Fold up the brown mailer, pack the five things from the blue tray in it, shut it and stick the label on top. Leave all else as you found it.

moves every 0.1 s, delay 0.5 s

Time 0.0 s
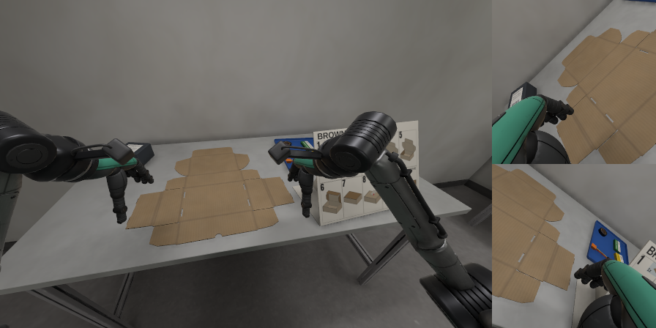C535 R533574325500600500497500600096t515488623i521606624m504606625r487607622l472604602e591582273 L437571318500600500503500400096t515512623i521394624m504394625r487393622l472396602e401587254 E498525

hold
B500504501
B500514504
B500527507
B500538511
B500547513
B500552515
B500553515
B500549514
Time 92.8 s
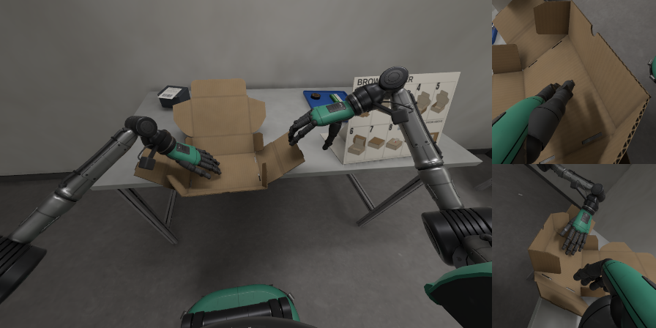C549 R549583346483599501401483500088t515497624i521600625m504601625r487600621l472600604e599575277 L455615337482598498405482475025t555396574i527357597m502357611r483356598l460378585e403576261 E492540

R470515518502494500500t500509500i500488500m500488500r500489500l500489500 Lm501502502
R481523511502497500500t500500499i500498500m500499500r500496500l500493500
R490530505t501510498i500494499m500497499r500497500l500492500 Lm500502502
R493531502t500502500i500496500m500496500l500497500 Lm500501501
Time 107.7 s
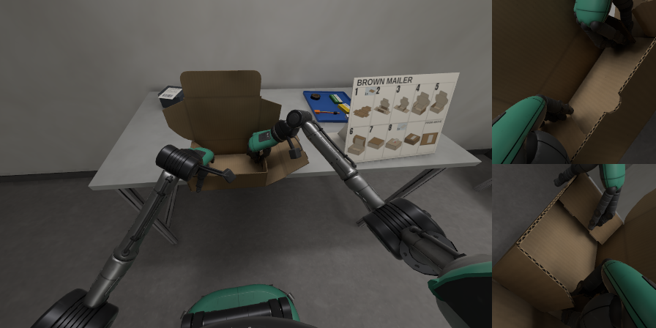C548 R513614358500598519400500500000t516537625i522549625m504549623r488549621l473548609e580584284 L469609335481598510481506402096t515511623i521394624m504394625r488390621l472397603e430601245 E492540

Lt501499501r499507502
hold
Lr499506501
hold
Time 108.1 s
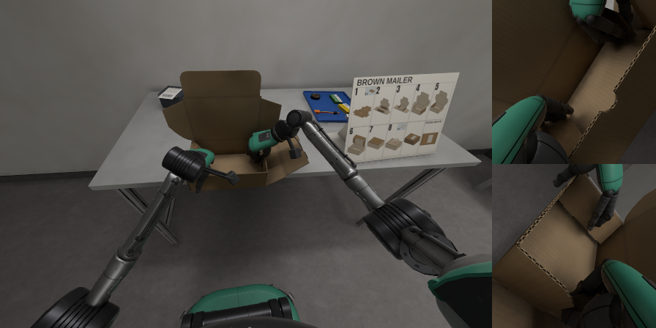C548 R513614358500598519400500500000t516537625i522549625m504549623r488549621l473548609e580584284 L468610335477597510483506402096t515512623i521394624m504394625r488391621l472397603e430601245 E492540

hold
Lr498505501
L497503502497502500500t500496501
L494500500495506500500
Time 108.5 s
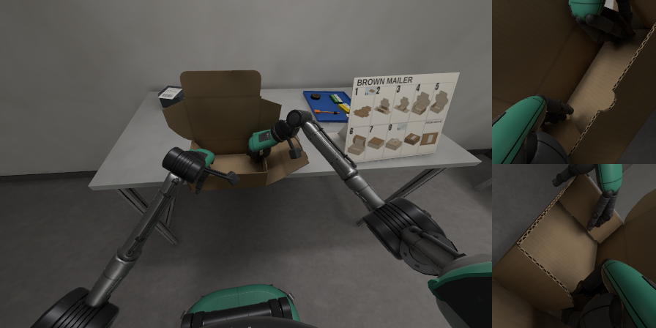C548 R513614358500598519400500500000t516537625i522549625m504549623r488549621l473548609e580584284 L468610335477597510482506402096t515514622i521394624m504394625r488393622l472397603e430601245 E492540

L491497498493510500500
L490495496492513500500r499503502
L490494496492515500500t499501500
L489495498493516501500t500502499
L488498500495517502500
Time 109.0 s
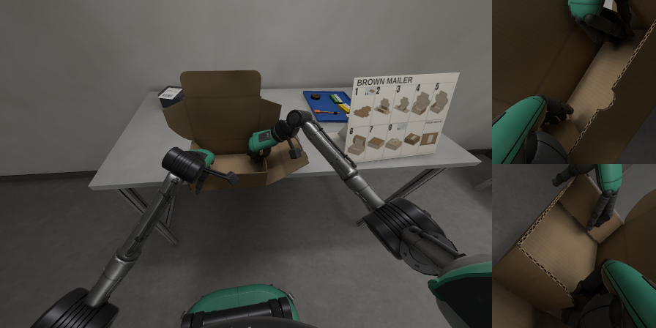C548 R513614358500598519400500500000t516537625i522549625m504549623r488549621l473548609e580584284 L468610335477597510481505402096t516513623i521394624m504394625r487394621l472397603e429601245 E492540

L488500501496517504500r500503500
L488501502496516504500t500501500
L489501502497516504500
L490501504497517504500
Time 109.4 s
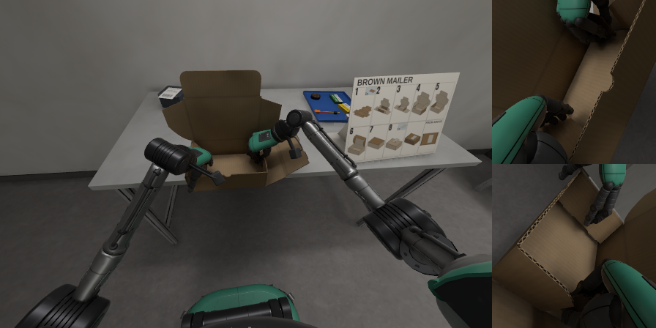C548 R513614357500598519400500500000t516537625i522549625m504549623r488549621l473548609e581584283 L466608333478597506466498406096t516510624i521394624m504394625r487394622l472397603e425599247 E492540

L491501506496517505500
L491502507496517505500
L492502508496517505500
L492501509496517505500r500502501
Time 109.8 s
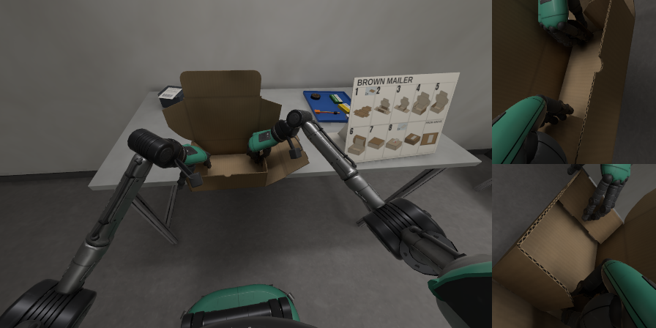C548 R513614357500598519400500500000t516537625i522549625m504549623r488549621l473548609e581584283 L462606332475597506444490418096t516511623i521394624m504394625r487394622l472397603e419596249 E492540

L492501509496516505500r500501501
L492502510496516504500
L492504511497517503500
L492506512498517502500m500500501r499500500
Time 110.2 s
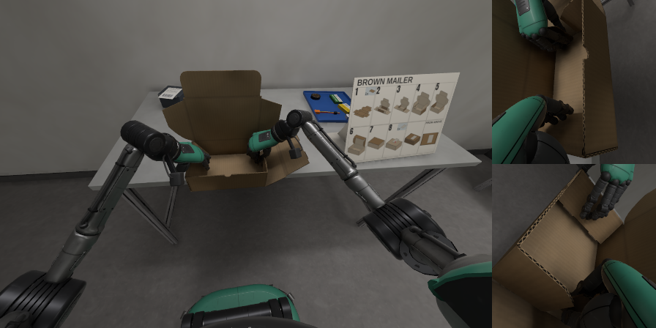C548 R513614357500598519400500500000t516537625i522549625m504549623r488549621l473548609e581584283 L458606334470595509424482437096t515512623i521394624m504394625r487394622l472397603e415592252 E492540

L492508513499517501500r500499500
L492510513499516500500i500501500
L493509511500514500500r501499499
L495507508500510500500m500502500r500499499
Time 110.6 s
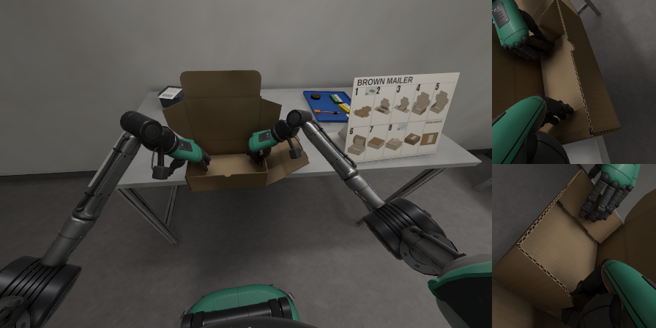C548 R513614357500598519400500500000t516537625i522549625m504549623r488549621l473548609e581584283 L455606336466593512414475456096t515512623i521394624m504394625r487395622l472397603e413588257 E492540

L497504505500505500500
Li499503501
hold
Li499504501
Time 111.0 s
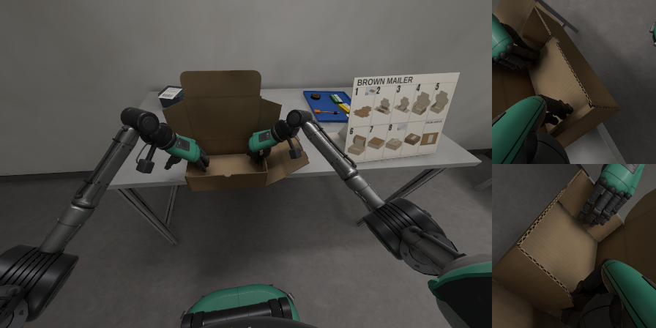C548 R513614357500598519400500500000t516537625i522549625m504549623r488549621l473548609e581584283 L452608341469593520406472482096t515512623i521393624m504392625r487394622l472397603e412585261 E492540

hold
Li500504501
Li500505502
Lt502487502i500505502m500512501r500508501
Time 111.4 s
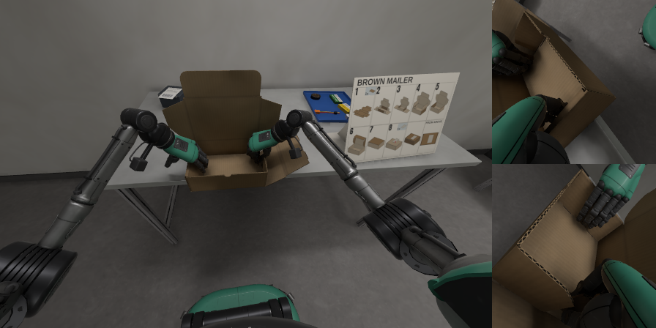C548 R513614357500598519400500500000t516537625i522549625m504549623r488549621l473548609e581584283 L451610343471593523404472491096t515512623i521393623m504394625r487393621l472397603e412584261 E492540

Lt503476503m500513501r499513503
Lt502473504i500502501m500499500r497513502
Lt503471500r498513501
Lt503469495i500499500r501498498
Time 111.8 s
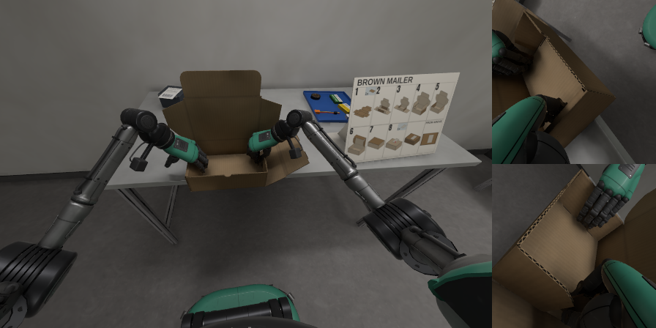C548 R513614357500598519400500500000t516537625i522549625m504549623r488549621l473548609e581584283 L451610343471593523404472491096t515512623i521394624m504394625r487393621l472397603e412584261 E492540

Lt504470493i500498499m500506499r502502499
Lt504471489i501500500m500513501r501513501
Lt504474486m499513501r499513501
Lt504475483m498512501r499511501
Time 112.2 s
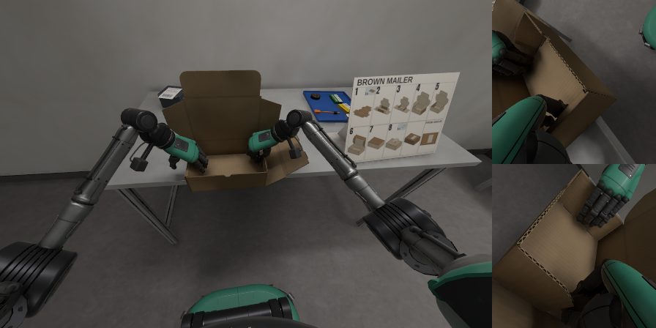C548 R513614357500598519400500500000t516537625i522549625m504549623r488549621l473548609e580584283 L451610343471593523404472491077t518488627i521395625m504397626r486404623l472397603e412584261 E492540

Lt504478481m498513500
Lt503479480m498513500
Lt502480480
hold
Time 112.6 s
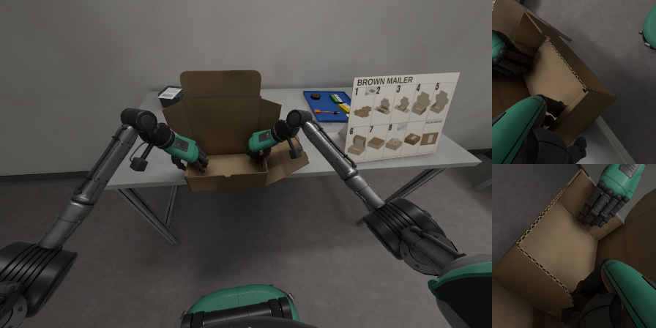C548 R513614357500598519400500500000t516537625i522549625m504549623r488549621l473548609e580584283 L451610343471593523404472491037t523450618i521396625m504401626r486406623l472397603e412584261 E492540

L500501503t502482482r500510500
Lm500514500
Lt502482484i499500500m500511500r501505500
Lt502480480i500497499m502513500r502512500
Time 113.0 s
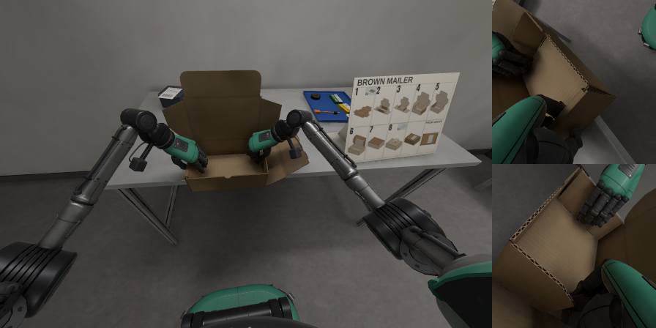C548 R514614357500598519400500500000t516537625i522548625m504549623r488549621l473548609e581584283 L451610343472593524404473492028t524441612i522396625m502401626r486406623l472397603e412584261 E492540

Li500511503r500513500
Li502513503
Li501513503m499513500
Lt498481481i502513503m499510500r500509500
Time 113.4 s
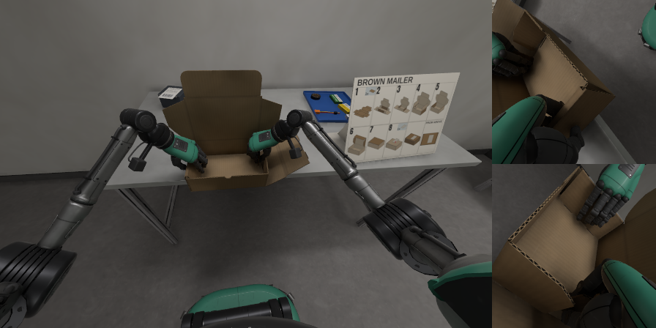C548 R514614357500598519400500500000t516537625i522548625m504549623r488549621l473548609e581584283 L451610343472593524404473493027t525441611i522396625m502402625r486407622l472396602e412584261 E492540

Li501513502m500508500
Li501513502m500508500r500508500
Lm501508500r500508500
R501517499
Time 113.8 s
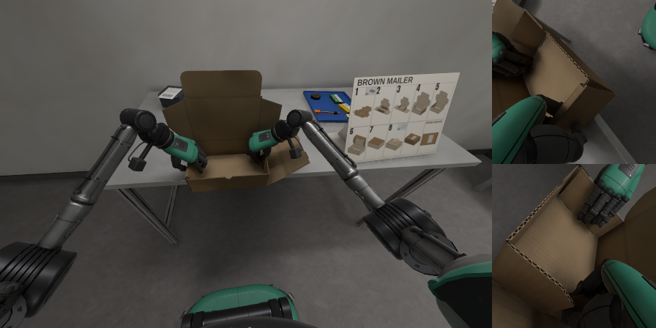C548 R514614357500598519400500500000t516537625i522548625m504549623r488549621l473548609e581584283 L451610343472593524404473493021t529439609i523402627m504406625r486410622l472396602e412584261 E492540

hold
hold
hold
L503502502505499501500t498489490i500504501m500507500r500507500
